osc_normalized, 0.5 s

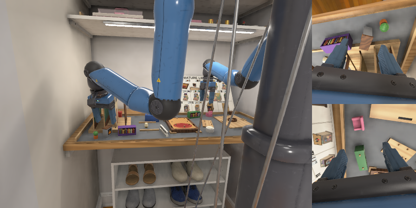R 600 -164 123, -1 0 -100, -96 -28 1, 76. L 340 432 93, 25 -10 -96, 38 93 0, 65. Base. Camera -384 322 328, 96 -15 -22, -15 -99 2

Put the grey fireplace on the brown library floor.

[0.000, 0.000, 0.000, 0.000, 0.000, 0.000, -0.62, 0.076, -0.008, -0.155, -0.012, -0.066, -0.044, -0.17, 0.000, 0.000, 0.000]
